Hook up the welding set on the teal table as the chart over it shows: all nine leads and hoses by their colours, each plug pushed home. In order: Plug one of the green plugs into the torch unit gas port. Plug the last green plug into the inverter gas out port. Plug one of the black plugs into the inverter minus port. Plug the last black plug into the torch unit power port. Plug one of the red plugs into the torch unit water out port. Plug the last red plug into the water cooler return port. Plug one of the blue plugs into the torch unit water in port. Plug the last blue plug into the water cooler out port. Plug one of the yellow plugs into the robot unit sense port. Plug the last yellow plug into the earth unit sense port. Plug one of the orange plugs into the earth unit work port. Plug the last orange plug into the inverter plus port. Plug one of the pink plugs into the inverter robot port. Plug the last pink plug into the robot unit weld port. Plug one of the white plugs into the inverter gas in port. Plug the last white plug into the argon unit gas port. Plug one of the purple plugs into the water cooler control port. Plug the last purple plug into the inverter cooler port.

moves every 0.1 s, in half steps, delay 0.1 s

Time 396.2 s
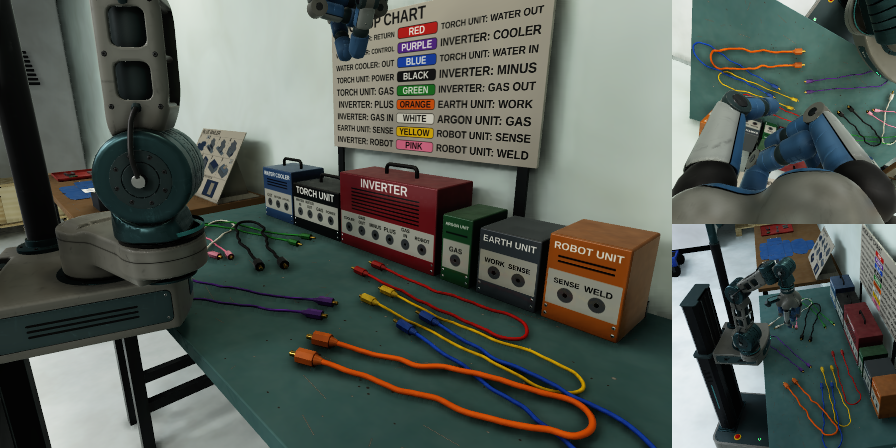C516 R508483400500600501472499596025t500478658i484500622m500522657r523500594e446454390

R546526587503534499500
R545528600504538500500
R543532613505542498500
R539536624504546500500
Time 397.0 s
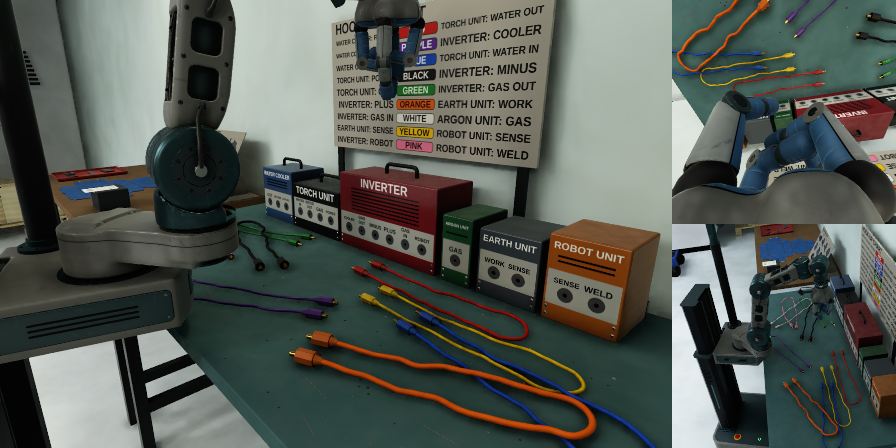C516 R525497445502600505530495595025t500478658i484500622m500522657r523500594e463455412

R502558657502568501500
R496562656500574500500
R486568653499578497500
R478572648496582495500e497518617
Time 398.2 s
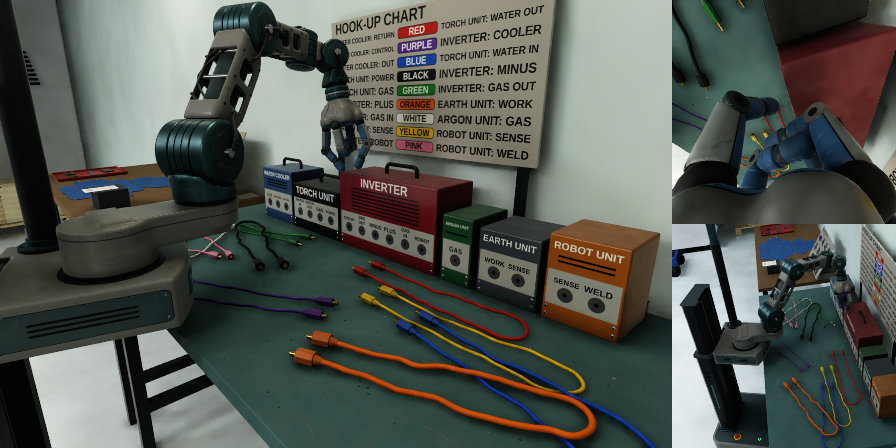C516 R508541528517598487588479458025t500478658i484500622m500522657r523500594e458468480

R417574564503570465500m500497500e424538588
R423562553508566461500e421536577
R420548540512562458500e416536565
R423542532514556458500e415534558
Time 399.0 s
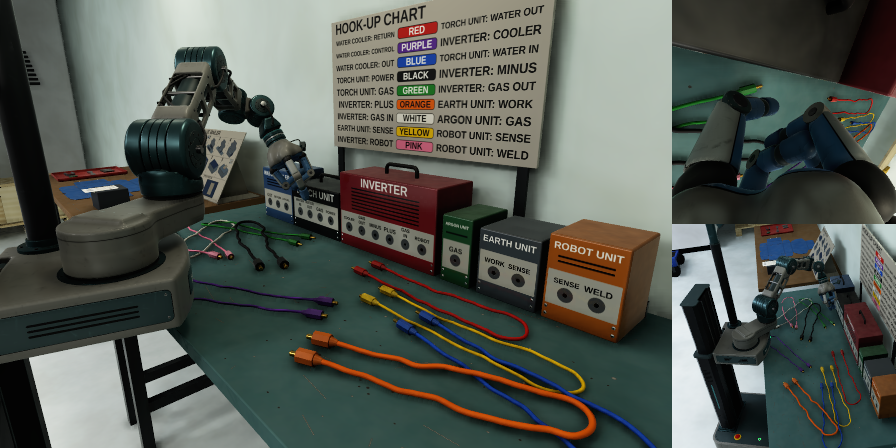C516 R477563547548583472504466406024t500478658i484500622m500522657r523500594e425483510

R443520507519530465500e429530525
R449514506518524467500e435530519
R456510501518520471500e442522514
R463508500515516476500
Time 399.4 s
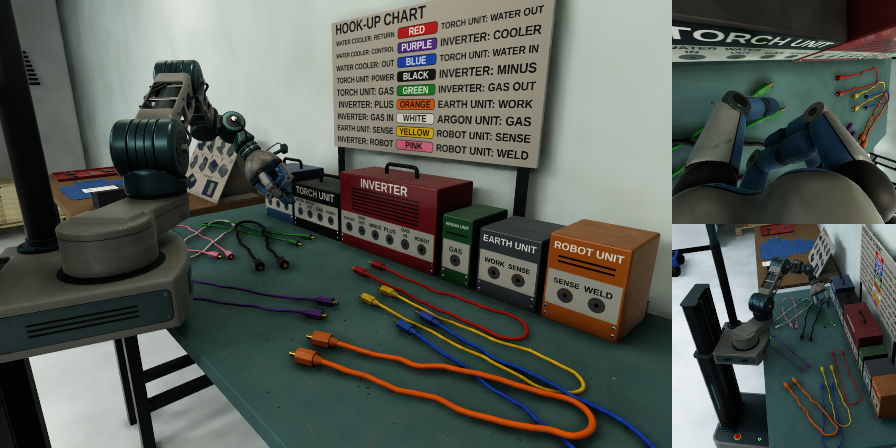C516 R464567548563572471474484405025t500478658i484500622m500522657r523500594e408490515

R469506499513514480500
R474506502511510483500
R481504501509506489500
R489502499506504494500
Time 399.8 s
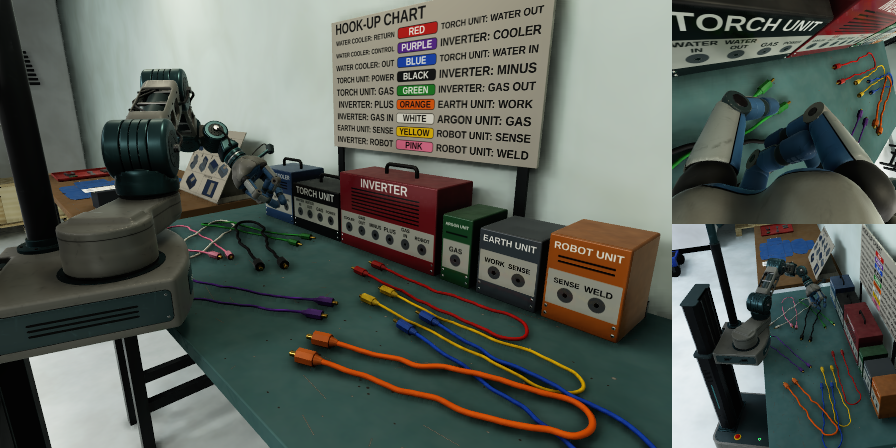C516 R459568549569566471464497407025t500478658i484500622m500522657r523500594e402493516

R497500498502502497500
hold
hold
hold
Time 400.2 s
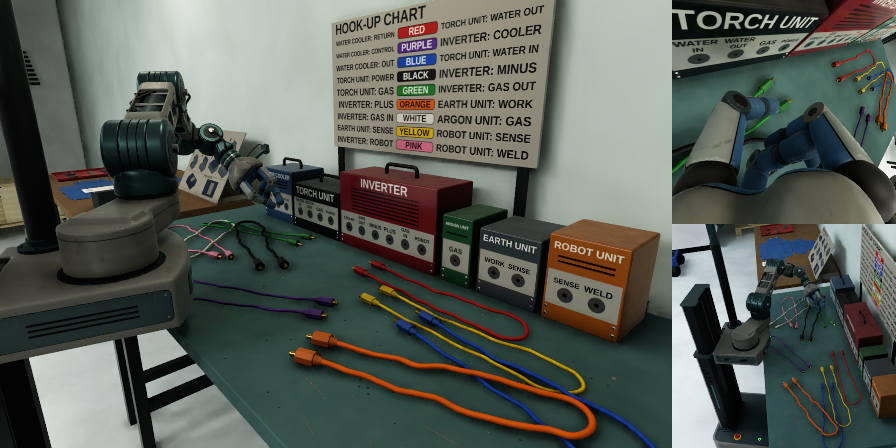C516 R457568548571565472463500407025t500478658i484500622m500522657r523500594e401494516

R510514508i494500490
R517528519
R524538523
R525540521
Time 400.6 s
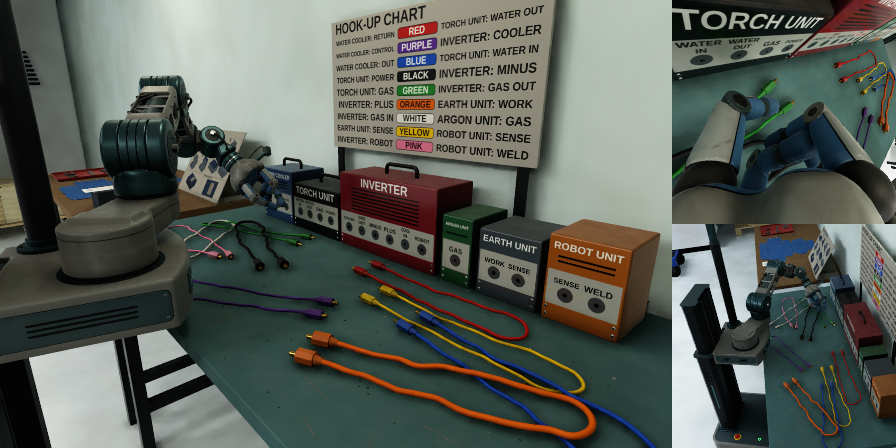C516 R459571550571565471463500407025t500478658i484500622m500522657r523500594e401498518

R524538515
R519534511502498501500
R510520506
hold
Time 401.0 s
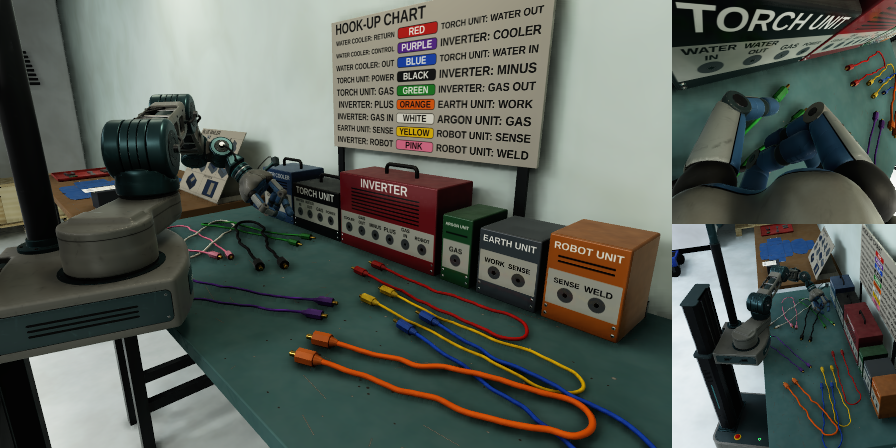C516 R464580554571565472463500407025t500478658i484500622m500522657r523500594e405507521

hold
R500500500
hold
hold
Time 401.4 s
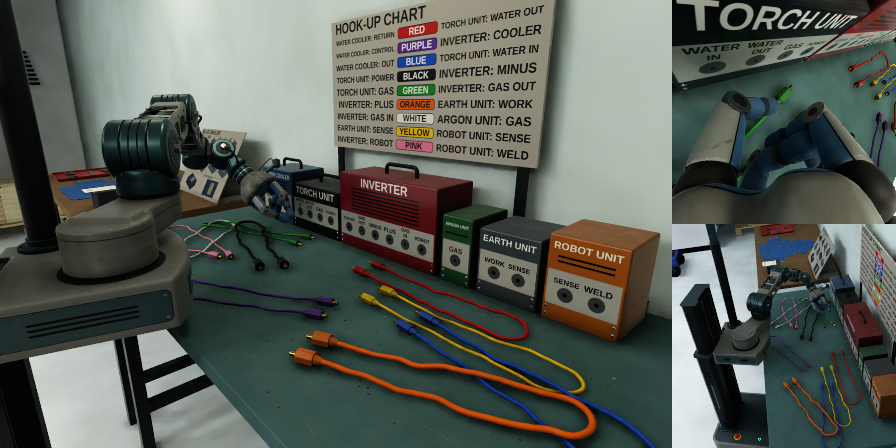C516 R464580554571565472463500407025t500478658i484500622m500522657r523500594e405507521

R517504494
R536508485501500503500
R549512482502500505500
R547514481502500508500
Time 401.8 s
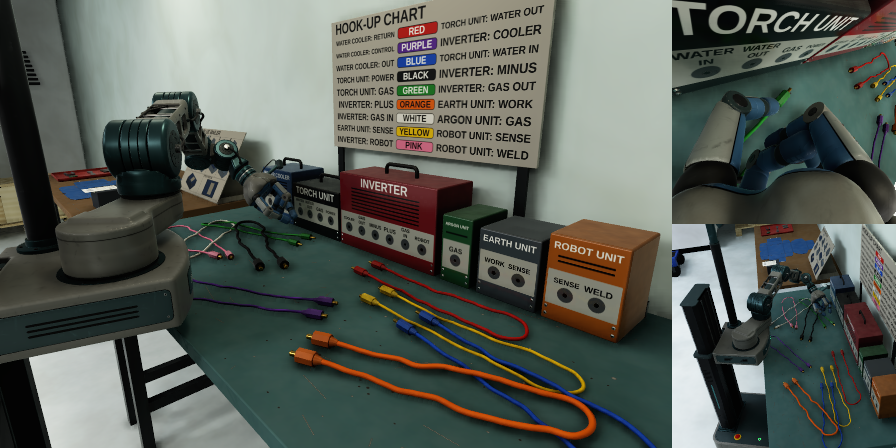C516 R467581552570565472463500407025t500478658i484500622m500522657r523500594e407504521

R541516484504500509500
R536518485504498509500
R529520489503498506500
R520522493503500506500
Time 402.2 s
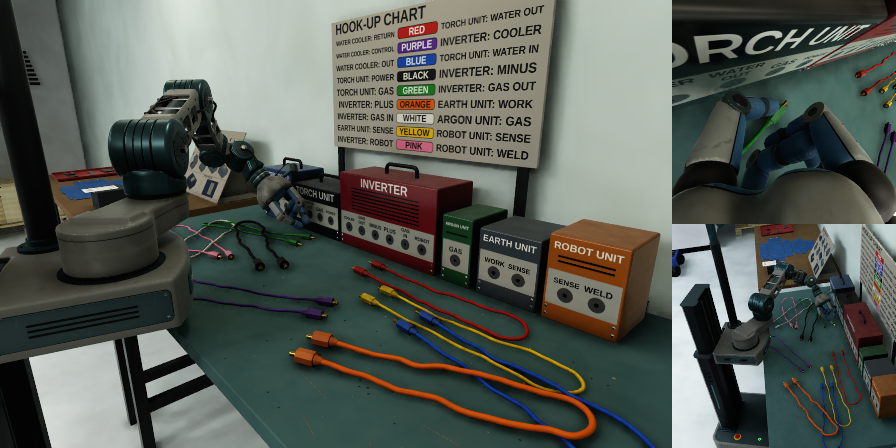C516 R477585549566570474464500407025t500478658i484500622m500522657r523500594e417498518

R511520497
R505516498
R501510498
hold
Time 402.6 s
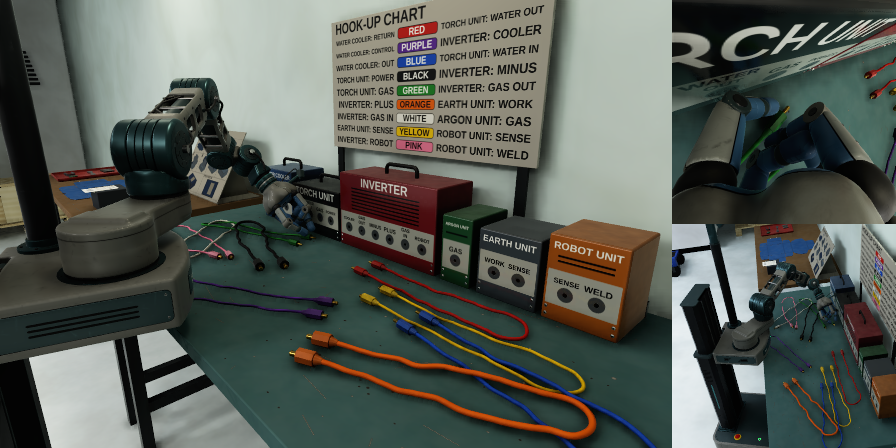C516 R479589548565572475464500407025t500478658i484500622m500522657r523500594e419498519

hold
hold
hold
R500502500
R500506500
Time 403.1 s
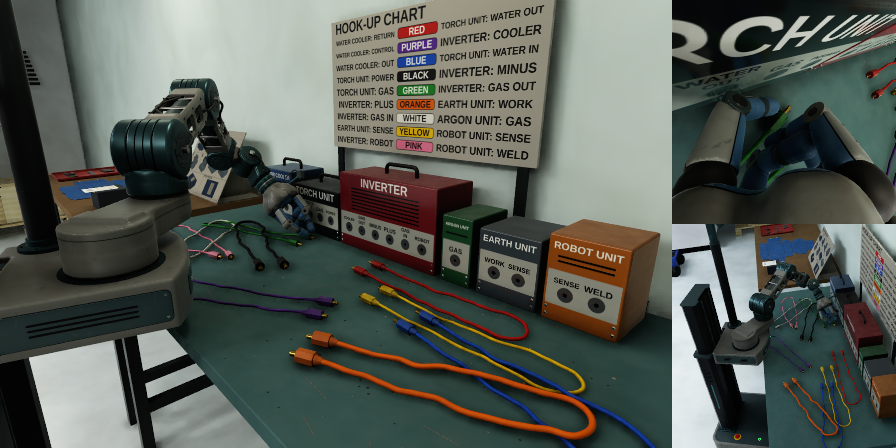C516 R479589548565572475464500407025t500478658i484500622m500522657r523500594e419498519

R500510500
R500510500
R500510500
R500510500
